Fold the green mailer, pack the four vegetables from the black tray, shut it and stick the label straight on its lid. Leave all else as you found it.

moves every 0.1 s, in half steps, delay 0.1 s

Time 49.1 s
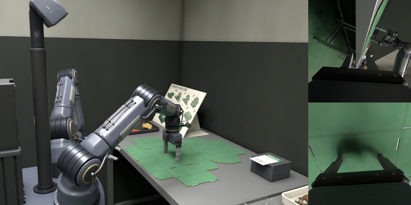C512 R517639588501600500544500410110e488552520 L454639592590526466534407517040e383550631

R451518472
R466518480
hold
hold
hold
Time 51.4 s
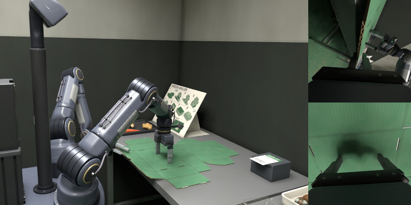C512 R509639584501600500544500410110e485546516 L465635590590526465533407517004e388548630

L499502498501500502500
hold
hold
R501490490 L504488500490500519500
R510462485502500504500 L508478502482500537500
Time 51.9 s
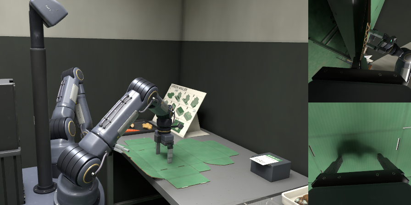C512 R509638583500600499544499410110e485546516 L466634590589529465537409518003e388545627

R530440484514502504500 L513474502478500546500
R542440481524504507500e527480433 L514480504477500549500
R551448477532506508500 L515482506475500550500
R556460474538506511500 L515484507475500550500
R557470475543506513500 L515484507476498547500
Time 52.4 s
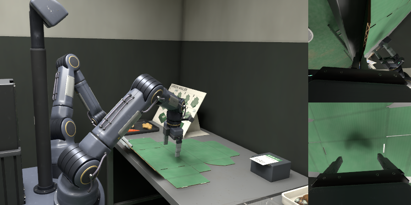C512 R520624578494597523540523412110e491541498 L470628592570556455571438534003e389528609

R562476471546508513500 L518486508475498550500
R565474469549508514500 L523488508472498554500
R571470468553508514500 L526492511469498560500
R579466466559508516500 L527496512468498566500
R592460459565510519500 L531500515464498572500e607540528
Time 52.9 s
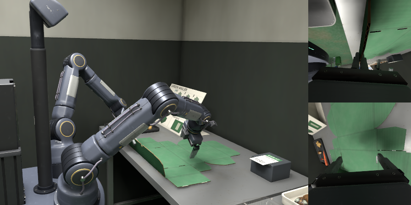C512 R539617570485574566528567431110e503548472 L477625595536571439590491543003e402530610

R599456452571512521500 L533506514462498573500
R599456452572512520500 L530512513464498572500
R595474462567510518500 L527516512463498570500
R578516489553506514500 L524518510465498565500
R556548515535504510500 L518518508470498558500
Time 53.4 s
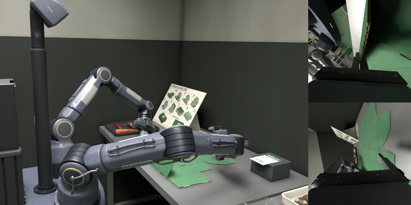C512 R564609560485524596511597477110e513572454 L484627599495560420575555537003e427545616

R529558528515502506500 L512516505476500543500
R507542526
R498518513 L495492496502498487500
L489474492517498461500
L484456491526500440500
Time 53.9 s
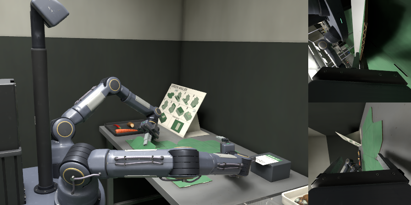C512 R570619564486513598507599488110e518590460 L487629600487551415565569532003e438557618

L481440490531500431500
L480430493531500433500
R498500501 L483428493527500442500
L485428494523500451500
R497500511 L488434495519500460500
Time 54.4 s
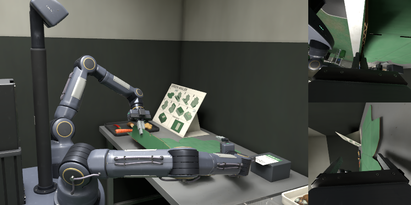C512 R570619564486513598507599487110e519590460 L482610598528571435590506544003e405528606

R493502529 L491444496513500470500
R489506551 L494460497507502483500
R487508569 L496480497502502492500
R487508571 L496502497500500496500
R488508566 L492524498501500493500
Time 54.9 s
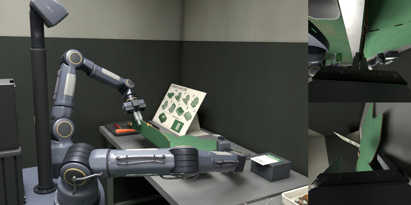C512 R567621579485514598507599487110e520593470 L481602597539570440589488544003e396524601

R492504548 L485544494503500489500
R495500521 L483562493507500487500
L482570492507500485500
L484572491508500482500
R497498499 L485562494510500485500
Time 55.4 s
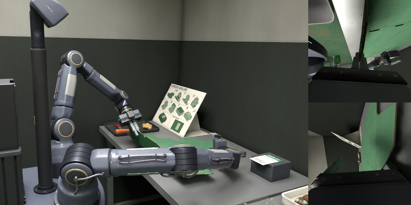C512 R567622585486514598507599487110e520594475 L477617596547567443587475543003e396525603

L488544495509500488500
L491526496507500492537
R499498498
L497502499
hold
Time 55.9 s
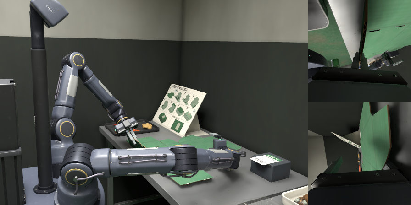C512 R567622585486513598507599487110e520594475 L476625595553566447584465541011e396527607

hold
hold
hold
hold
L496486497
L487464493
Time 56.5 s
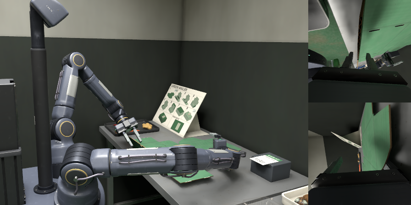C512 R567622585486514598507599487110e520594475 L475625595553566447584466541040e396527606

L488446491504508500500
L502436495514522501500
L526442502527540503500
L553460514540558503500
L570480519548572504500
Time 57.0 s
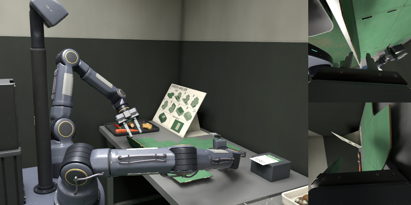C512 R567622585486513598507599487110e520594475 L478611594540575448591462516040e396524601

L572496511550574504500
L568506499551574502540
R496496497502500499500 L565514489551574502540
L564528488551572502540
R499498498 L560548488548568504540
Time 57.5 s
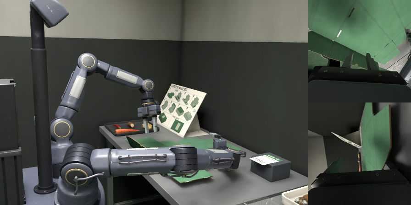C512 R567622585486513598507599488110e520594475 L495611596510594469580473446040e416529602

L549570489540558503540
L530588493528538501530
L512588498515522499500
L504572500508512498500
L501550497504508500500
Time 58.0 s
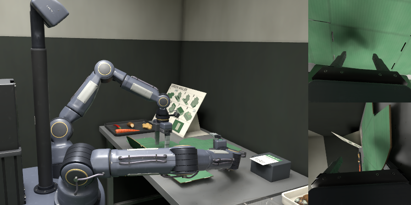C512 R567622585486513598507599488110e520594475 L507632594500600498546498411090e438538597

L499532498
L497520499
L497518499
L497516499
hold
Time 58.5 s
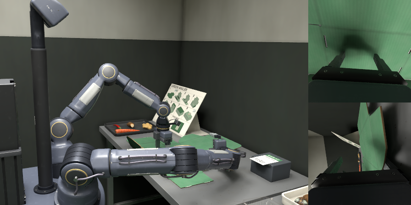C512 R567622585486513598507599488110e520594475 L507639593500600500544500410090e440540597

hold
R499492498501498497500
R500484496504496495500
R496472493507494492500
R490466490508490489478
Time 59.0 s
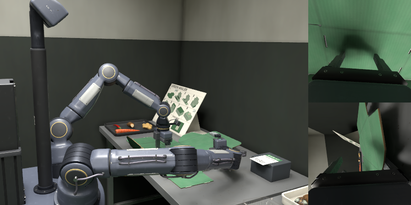C512 R566620584484510598510599491110e520595475 L507639593500600500544500410090e440540597

R483460489510484485500
R477462487513482482460
R467466486514480467460
R460472481515478453460
R455478477520478441460 L496512500500500500500
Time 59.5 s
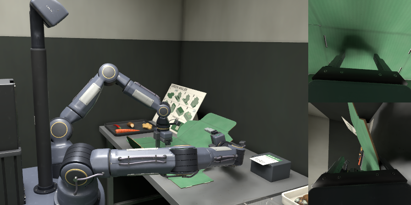C512 R560612581471505595532595504089e520594474 L508639593500600500544500410090e440540597

R453482476525476434460e501508481
R455488477527478433460 Le505510509
R456492478530482434460
R459494479531486433500
R462496480531492433484
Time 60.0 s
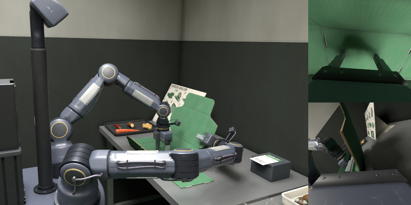C512 R549608574457505590577555534017e520595468 L508639593500600500544500410090e440540598

R464496483530496438500
R469500485524496448495
R482500492515498469493
R491502496
R494506497502500495500
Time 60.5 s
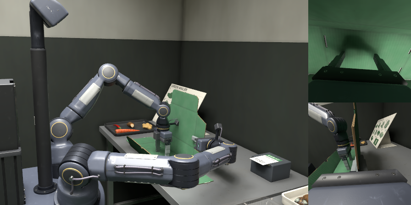C512 R542607571456505590590507544003e519596458 L508639593500600500544500410090e440540598

R490510494504500491500
R488516495504498491500
R490522494504498491500
R494524497502500495500
R496524497
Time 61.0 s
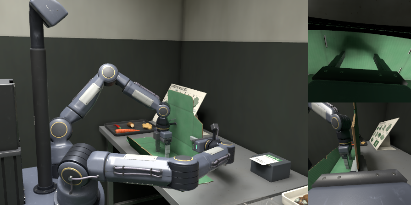C512 R540607570456505590590496544003e518597456 L508639593501600500544500410090e440540598

hold
hold
L496464500
L494420506496500497500
L487400526486498483500
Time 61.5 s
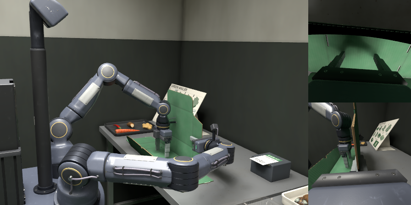C512 R540607570456504590590496544003e518597455 L507631594501600499544499410090e436537598

L474416553473496471500
R496524502 L466432571465494465500
L464442579462494459500
L466464587464492458500
L471490593465490462500
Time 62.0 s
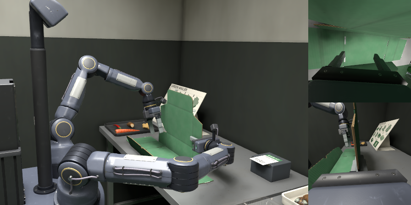C512 R540607570456505590590496544003e518597455 L499614613534589471541458419090e409532611

L477512599467490465500
L481522602468490467460
L482526604468488467460
L487526601469488469460
L521534580476486472500
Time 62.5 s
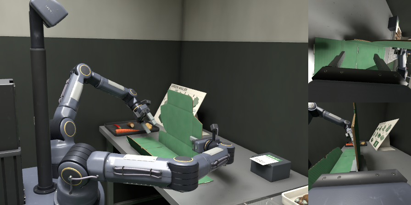C512 R540607570456505590590496544003e518597455 L494619640562562453530425441087e399547629

L557544562482484476460
L578544526488486482460
L575538491493488488460
L532520450502492495460
L485504419507496501468
